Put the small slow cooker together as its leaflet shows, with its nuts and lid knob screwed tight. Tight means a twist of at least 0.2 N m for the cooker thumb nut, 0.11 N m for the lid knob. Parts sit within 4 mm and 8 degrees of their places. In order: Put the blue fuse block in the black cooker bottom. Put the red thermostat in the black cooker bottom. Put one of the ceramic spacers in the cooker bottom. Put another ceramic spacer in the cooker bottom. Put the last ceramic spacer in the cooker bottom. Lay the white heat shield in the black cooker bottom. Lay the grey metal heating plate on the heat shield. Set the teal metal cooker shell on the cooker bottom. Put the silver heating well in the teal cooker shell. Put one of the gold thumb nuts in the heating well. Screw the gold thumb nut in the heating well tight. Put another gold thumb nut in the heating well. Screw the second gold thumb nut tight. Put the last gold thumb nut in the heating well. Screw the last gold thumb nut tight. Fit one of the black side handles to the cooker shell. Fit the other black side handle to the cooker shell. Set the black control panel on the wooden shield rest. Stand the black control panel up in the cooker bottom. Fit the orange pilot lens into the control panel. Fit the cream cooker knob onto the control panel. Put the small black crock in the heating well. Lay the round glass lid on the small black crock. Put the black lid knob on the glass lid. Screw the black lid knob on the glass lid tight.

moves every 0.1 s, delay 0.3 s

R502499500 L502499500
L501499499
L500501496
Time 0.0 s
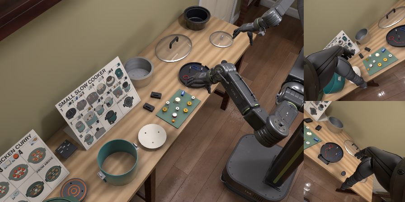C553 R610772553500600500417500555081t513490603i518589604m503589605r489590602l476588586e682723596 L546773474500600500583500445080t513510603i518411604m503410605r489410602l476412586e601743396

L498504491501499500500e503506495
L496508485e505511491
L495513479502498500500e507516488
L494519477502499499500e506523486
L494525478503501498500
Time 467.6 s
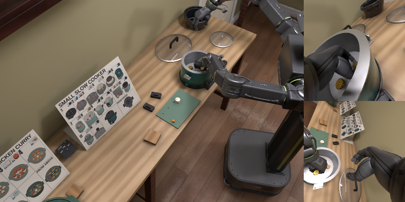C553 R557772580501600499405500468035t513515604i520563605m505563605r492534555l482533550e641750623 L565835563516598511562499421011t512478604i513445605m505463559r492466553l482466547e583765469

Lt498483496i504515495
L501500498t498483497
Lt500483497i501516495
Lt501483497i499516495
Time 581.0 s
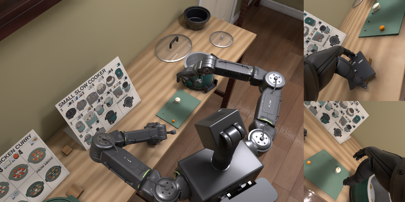C553 R534802505500600500414500552070t513498604i520581605m506581606r491534555l481534549e625763469 L492844453496600498533499406080t512511603i520417606m506415605r492464547l481465543e442771394

L500494499i500499500
L499481499501501500500
L499473499501505500500m500499500r500500501l500500501
L498475499500512500500i500497499m500496500l501502502
L498482499500518499500i500496499r500502505l501503503
L497490501500523499500r500501503l500501503e490488483
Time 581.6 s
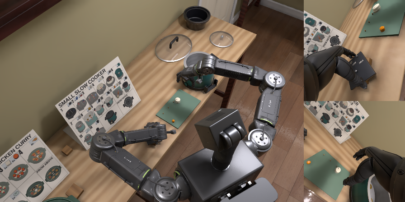C553 R534802505500600500414500552070t513498604i520581605m506581606r491534555l481534549e625763469 L492841453496600498532500405080t512511603i521416606m506415605r492464547l481465543e441768393

L496494501500524499500i499498499r500503504l500500503
L495497501500525499500r500502503l500501502
L495497501500525499500i500498499l501501502
L495498501500525499500l500500501
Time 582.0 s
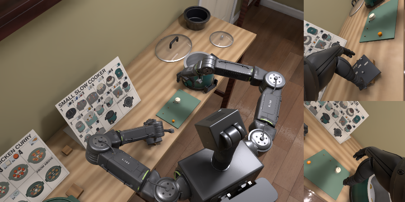C553 R534802505500600500414500552070t513498604i520581605m506581606r491534555l481534549e625763469 L491836453496600499514499401080t512511603i521412605m506411605r492465551l482467546e438764388

L495498500500525499500r500499501l500500501
L495498501500525499500l500500501
L495498501500525499500r500499501e501483496
L495497501500525499500e502484498
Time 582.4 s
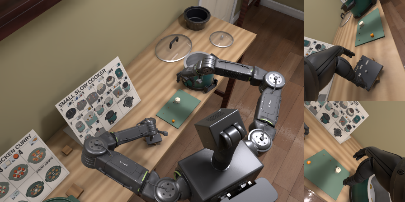C553 R534802505500600500414500552070t513498604i520581605m506581606r491534555l481534549e625763469 L490835454496600499486499401080t512511603i520414605m506411605r492468554l482468549e436762383

L495497501500525499500r500500501e501489498
L495497501500525499500r500500501e499496497
L494497502500525499500
L495497502500525499500
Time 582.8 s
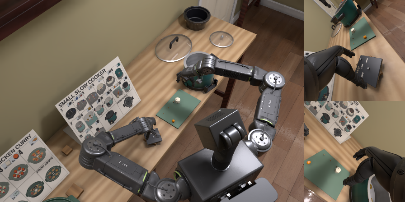C553 R534802505500600500414500552070t513498604i520581605m506581606r491534555l481534549e625763469 L488835454497600500459498409080t512511603i520414605m506411605r492467555l482468549e436758381

L495497502500525499500
L496497501500526499500
L496497501500526499500
L496498501500526499500
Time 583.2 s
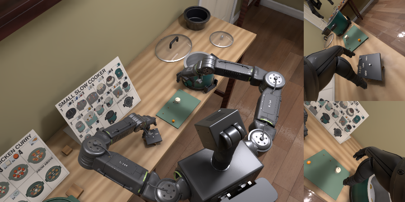C553 R534802505500600500414500552070t513498604i520581605m506581606r491534555l481534549e625763469 L486834455498600500436498423080t512511603i520414605m506411605r492467555l482468549e435759381

L496498501500526498500
L497499500500525498500e503518508
L497502500500523498500
L498507499500518499500
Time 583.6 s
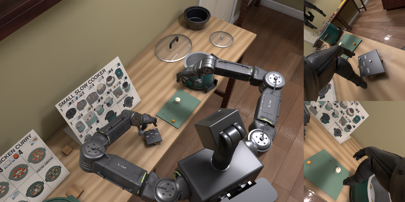C553 R534802505500600500414500552070t513498604i520581605m506581606r491534555l481534549e625763469 L485833456498600500418499443080t512511603i520414605m506411605r492467555l482468549e434767381

L499510499500512500500
hold
L500504499
hold
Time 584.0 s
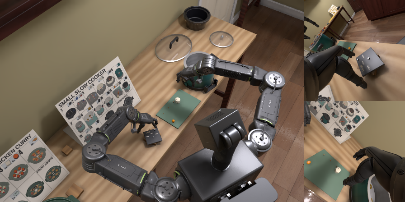C553 R534802505500600500414500552070t513498604i520581605m506581606r491534555l481534549e625763469 L484834456500600500407500465080t512511603i520414605m506411605r492467555l482468549e435771384

hold
L508505498501500500500
L515510498
L518516498
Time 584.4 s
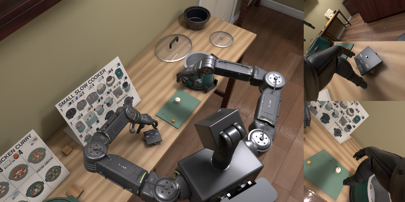C553 R534802505500600500414500552070t513498604i520581605m506581606r491534555l481534549e625763469 L484836456500600500405500468080t512511603i520414605m506411605r492467555l482468549e436772384

L515519498e505507508
L509519499
L504516499
L502511499500501500500
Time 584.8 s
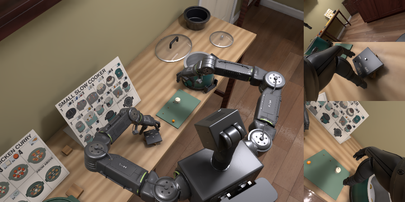C553 R534802505500600500414500552070t513498604i520581605m506581606r491534555l481534549e625763469 L489840456500600500405500468080t512511603i520414605m506411605r492467555l482468549e437774386

L500506498
L500502498
hold
Li500496499
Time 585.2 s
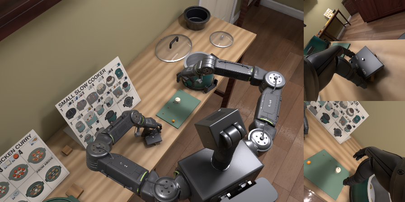C553 R534802505500600500414500552070t513498604i520581605m506581606r491534555l481534549e625763469 L490845456500600500405500468080t512511603i520414605m506411605r492467555l482468549e438776387

hold
Lt500497501i500501500m500502500
Lt500495501i500505501m500504500
Li500507501m500504500
Lt500496501i500507501m500504500
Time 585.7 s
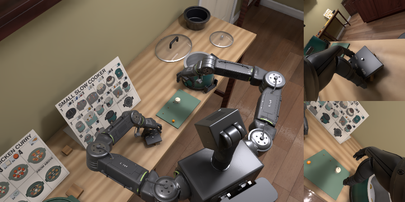C553 R534802505500600500414500552070t513498604i520581605m506581606r491534555l481534549e625763469 L489845456500600500405500469080t512511603i520411604m506411605r492467555l482468549e438776387

Lt500499501i500501501m500505500
hold
Lt500497501i500502500m500499500
Lt500488502i500507501m500502500r500500499
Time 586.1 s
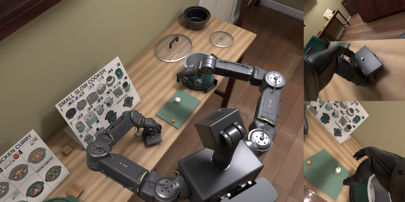C553 R534802505500600500414500552070t513498604i520581605m506581606r491534555l481534549e625763469 L490845456500600500405500469079t512507604i520416605m505416605r492467555l482468549e438776387

Lt501480503i500510501m500507500r500500497l501499498
Lt501477502i499512502m500511500
Li499513502
L501498499m500511500r500500498l500500498
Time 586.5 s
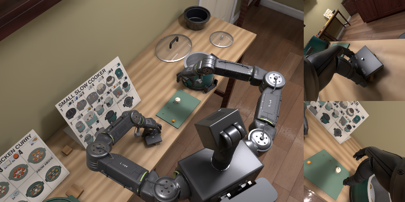C553 R534802505500600500414500552070t513498604i520581605m506581606r491534555l481534549e625763469 L490845456500600500405500469077t512506605i520416605m505416605r492467555l482468549e438776387

L504488499501500500500t500480502r500500498
L511476499503500501500r500500498l500500498
Re497500501 L527467498507500502500e501476503
L544464497511500503500r500500498l500499498e506468509
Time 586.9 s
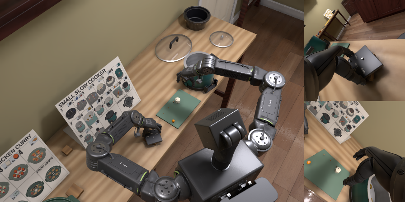C553 R534802505500600500414500552070t513498604i520581605m506581606r491534555l481534549e625763469 L490843456500600500405500469076t512505605i520416605m506416605r492467551l482467546e438775387

L554467497516500505500
L557471496520501506500
L551478495523501507500t501479502r500499498l500499499
L544483494524502506500
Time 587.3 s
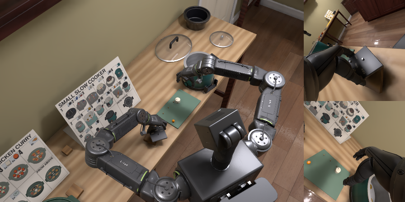C553 R534802505500600500414500552070t513498604i520581605m506581606r491534555l481534549e625763469 L500834456496599510405500468076t512505605i520416605m506417605r492467549l482466544e439766389

L536487493524502506500
L530489493524503505500
L525490495525502506500r499499499l500500499
L520491496526501506500
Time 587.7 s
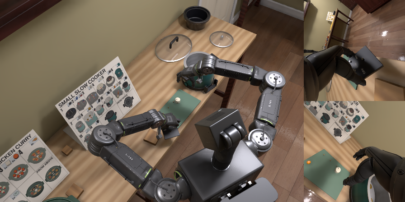C553 R535802505500600500414500552070t513498604i520581605m506581606r491534555l481534549e625763469 L515828456488593535405499469076t512505605i520416605m506417605r492466548l482465543e444755394

L517492497526500506500
L515493498526500506500
L513493498526501506500
L512494498526501507500
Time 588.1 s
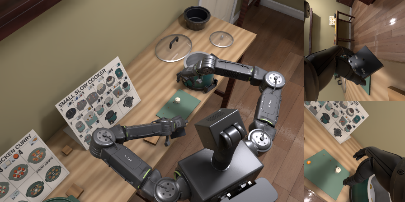C553 R534802505500600500414500552070t513498604i520581605m506581606r491534555l481534549e625763469 L522825455483580558404500471076t512505605i520416605m506417605r491465547l482465543e443766395

L510494497525501507500
L510495497525501507500
L509495497525501507500
L509495497525501507500e508530501
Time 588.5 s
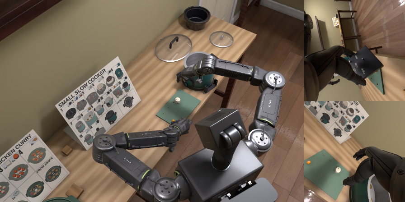C553 R534802505500600500414500552070t513498604i520581605m506581606r491534555l481534549e625763469 L526823456478560577404501472076t512505605i520416605m506417605r491465547l482465542e443778395

L509495498525501507500e509528501
L510495498525501507500e510527502
L510496498525501507500e510525502
L509496498524501507500
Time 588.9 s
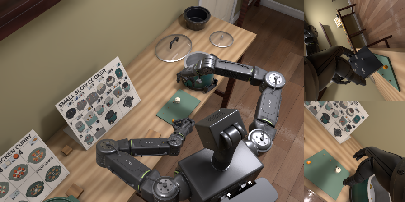C553 R534802505500600500414500552070t513498604i520581605m506581606r491534555l481534549e625763469 L528820456475535590404501473076t512505605i520416605m506417605r491465547l482465542e445788396

L508496498521501506500
L507497498516500505500
L504498498510500503500
hold
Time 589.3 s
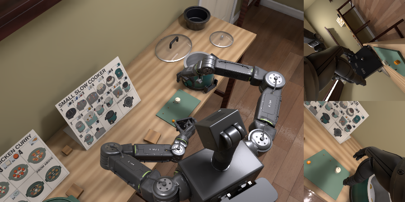C553 R534802505500600500414500552070t513498604i520581605m506581606r491534555l481534549e625763469 L531818456475509596403500474076t512505605i520416605m506417605r491465547l482465542e448795396

Lt502480502m499511500r500499500
L500499499501500500500
hold
hold
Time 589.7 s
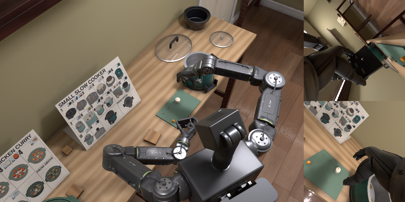C553 R534802505500600500414500552070t513498604i520581605m506581606r491534555l481534549e625763469 L532818456474500597403499474076t512505605i520416605m506417605r491465547l482465542e450798396

Lt499480502
B500496502
B501490505
B502482509
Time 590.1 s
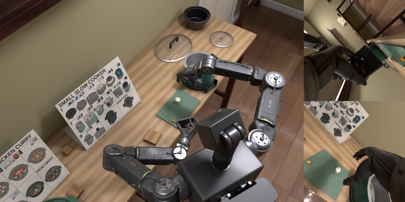C553 R534802505500600500414500552070t513498604i520581605m506581606r491534555l481534549e625763469 L532818456474500597403500474076t514505605i520416605m505417605r491464547l482465542e450798396

B503475512
B503468516
L502500500 B504462519
B505456522
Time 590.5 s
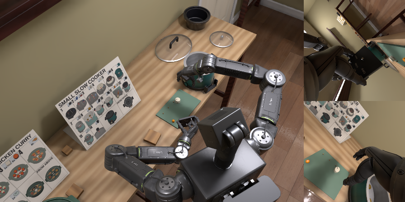C553 R536802508500600500413500550070t513498604i520581605m506581606r491534555l481534549e628763475 L535818459472500596404500472076t513505605i520417605m505417605r491464547l482465542e455798398

Lt498480502i500511502 B506450524
B506445527
B507441529
B508438531
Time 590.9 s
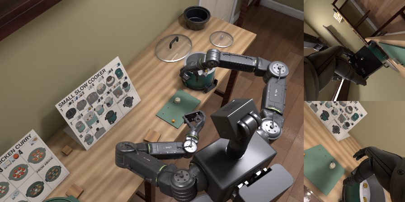C553 R542802517500600500410500544070t513498604i520581605m506581606r491534555l481534549e636763489 L544818468466500594406500466076t513505605i520417605m505417605r491464547l482465542e467798402

B508435532
B508433533
B508432533
B508432533
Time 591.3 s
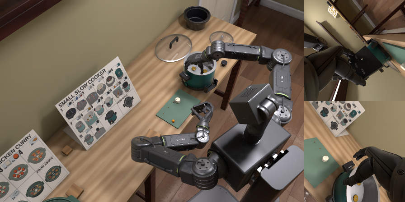C553 R549802531500600500407500536070t513498604i520581605m506581606r491534555l481534549e644763511 L555818482458500591409500458076t511505605i520417606m505417605r491464547l482465542e484798409

Lt501480502 B508433533
B508435533
B508437532
B508440530
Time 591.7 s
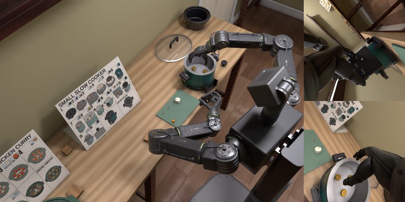C553 R555802546500600500404500527070t513498604i520581605m506581606r491534555l481534549e652763536 L566818499449500586414500449076t511505605i520417606m505417605r491464547l482465542e503798419

B507443527
B506448525
B505453523
B504459520
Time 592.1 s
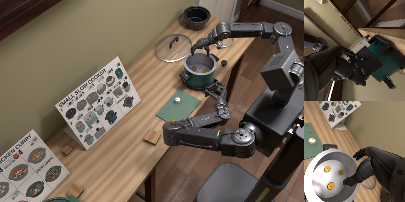C553 R559802561500600500402500518070t513498604i520581605m506581606r491534555l481534549e656763559 L574818514442500581419500442076t512505605i520417606m505417605r491464547l482465542e518798429

B504466517
B503473514
B502480510
B501487507
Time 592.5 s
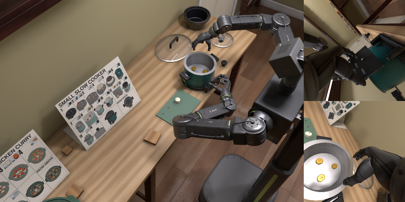C553 R561802571500600500401500512070t513498604i520581605m506581606r491534555l481534549e658763575 L580818526437500578422500437076t512505605i520417606m505417605r491464547l482465542e529798437

B501494503
Lt502480502i499511501
hold
hold
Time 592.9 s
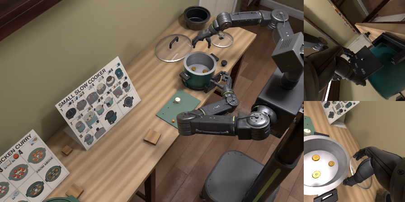C553 R562802575500600500400500510070t513498604i520581605m506581606r491534555l481534549e659763581 L581818529435500576424500435076t512505605i520417606m505417605r491464547l482465542e532798439

hold
hold
hold
hold
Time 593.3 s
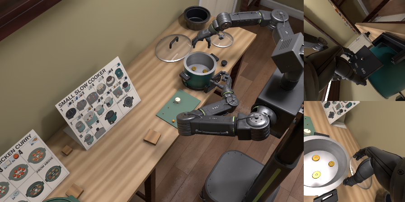C553 R561802574500600500400500510070t513498604i520581605m506581606r491534555l481534549e659763581 L581818529435500576424500435076t513505605i520417605m505417605r491464547l482465542e532798440

Lt499480502m500510501
hold
hold
L497503504
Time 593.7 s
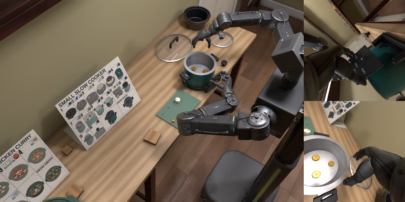C553 R561802574500600500401500510070t513498604i520581605m506581606r491534555l481534549e659763581 L581818529435500576424500435076t513505605i520417605m505417605r491464547l482465542e532798440

L494506508500501500500
L491508512
L490508512
L492506509
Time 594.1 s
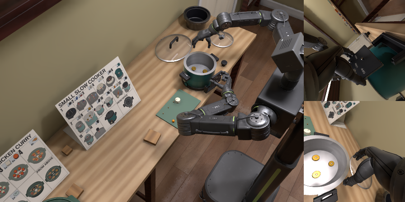C553 R562802574500600500401500510070t513498604i520581605m506581606r491534555l481534549e659763581 L580819531436500576424500436076t512505605i520417605m505417606r491464547l482465542e532798440

hold
hold
hold
hold
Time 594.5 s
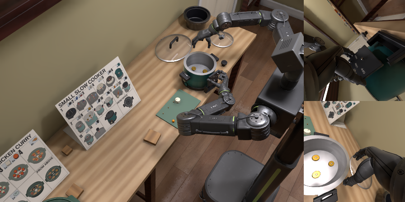C553 R561802574500600500401500510070t513498604i520581605m506581606r491534555l481534549e659763581 L577821534436500577423500436076t512505605i520417605m505417606r491464547l482465542e532798440

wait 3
L501500499500500502500
L502501499501500505500
L502503499501500507500
L502504500500500506500t499481502m500511500
L502505500499500504500
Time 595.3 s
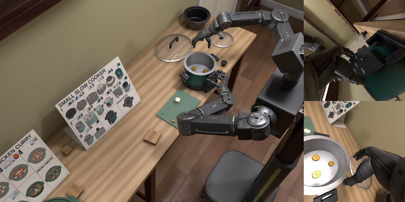C553 R562802574500600500401500510070t513498604i520581605m506581606r491534555l481534549e659763581 L577821534436499577423498436075t512505605i520417605m505417606r491464547l482465542e532798440

hold
L502503500499499502500
L502501501500497501500
L502501501500496500500
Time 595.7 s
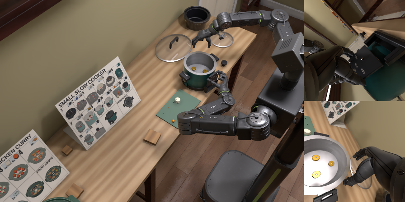C553 R562802574500600500401500510070t513498604i520581605m506581606r491534555l481534549e659763581 L578823535436496577423494436075t512505605i520417605m506417606r491464547l482465542e533799441

L501502501501497499500e503504505
L500502499502499499500e501502501
L499502499501503499500e498497497
L498502498501504498500e497497494
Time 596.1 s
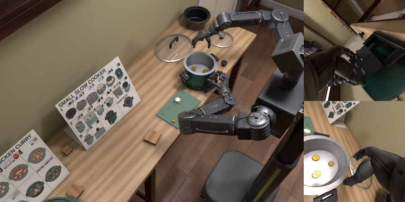C553 R562802574500600500401500510070t513498604i520581605m506581606r491534555l481534549e659763581 L578823535434496575426494434075t512505605i520417605m506417606r491464547l482465542e534800443

L498503498502504498500
L498504497502502498500
L499506497502500498500
L499506497t502481502i499511502
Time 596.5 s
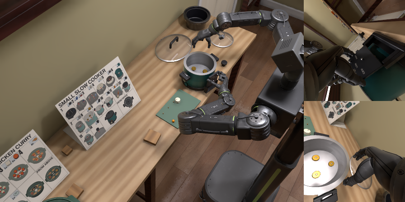C553 R561802574500600500401500510070t513498604i520581605m506581606r491534555l481534549e659763581 L578824535436495577423496436075t511505605i520417605m506417606r491464547l482465542e533800442

L500507498
L500506498
L500507499
L501507499
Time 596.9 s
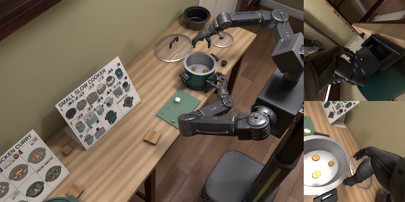C553 R562802574500600500401500510070t513498604i520581605m506581606r491534555l481534549e659763581 L577826535436495577423498436076t512505605i520417605m506417606r491464547l482465542e534802441

L501507499
L501507499
L500507499
L500506499
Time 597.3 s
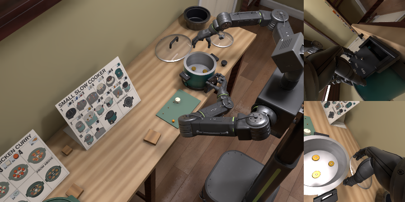C553 R562802574500600500401500510070t513498604i520581605m506581606r491534555l481534549e659763581 L577829535436495577423498436076t513505605i520417605m506417606r491464547l482465542e534803440

L500506498
L500506498
L500507498
L500507499t499480502
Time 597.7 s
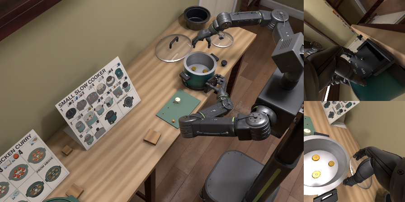C553 R562802574500600500401500510070t513498604i520581605m506581606r491534555l481534549e659763581 L577831535436495577423498436076t513505605i520417605m506417606r491464547l482465542e535805440

L501507499
L501505499e501501502
Le500499502
hold
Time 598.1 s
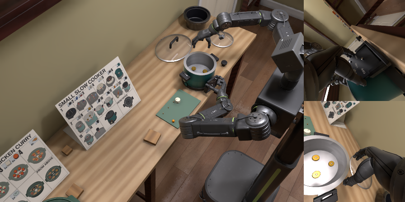C553 R561802574500600500401500510070t513498604i520581605m506581606r491534555l481534549e659763581 L577833535436495577423498436076t512505605i520417605m506417606r491464547l482465542e536806440

L500501499
hold
L500501499500500500500
hold
hold
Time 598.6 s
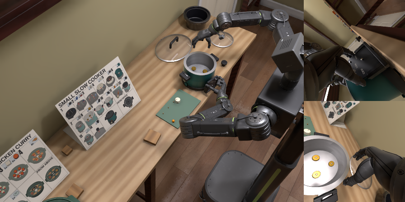C553 R562802574500600500401500510070t513498604i520581605m506581606r491534555l481534549e659763581 L577834535436495577423499436075t511505604i519417605m505417606r491464547l482465542e536806440

L500499499
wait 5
Lt501485502i500509501m500508500
Lt500495501i500503501m500503500
Lt500501500i500499500m500499500
Lt500501500i500499500
Lt500501500i500498500m500498500
Lt500501500i500498500m500497500
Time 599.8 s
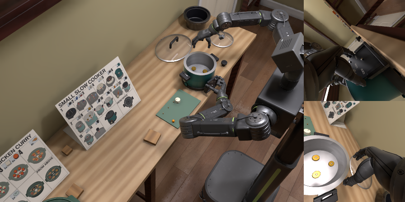C553 R562802574500600500401500510070t513498604i520581605m506581606r491534555l481534549e659763581 L577834535436495577423499436080t511508604i519415605m505416606r491464547l482465542e536806440

Li500498499
Lt500501500
hold
hold
L500497499
